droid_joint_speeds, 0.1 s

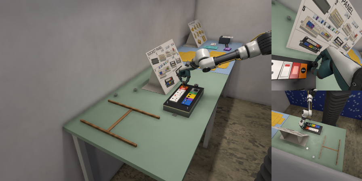R joints -12 53 70 23 -43 62, 316 -691 68, 0 0 -100, 53 -85 0, 14, tips 18 26 124, 15 66 125, 7 45 69, -10 42 62, -21 41 56. Torso joints 454. Base. Camera 667 354 599, -2 -87 -48, -100 5 -4

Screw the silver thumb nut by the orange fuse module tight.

[0.00, 0.00, 0.00, 0.00, 0.00, 0.00, 0.87, -0.058, 0.022, -0.003, 0.055, -0.030, -0.003, 0.000, 0.000, 0.000, 0.000, 0.000, 0.000, 0.000, 0.000, 0.000, 0.000, 0.000, 0.000, 0.00]
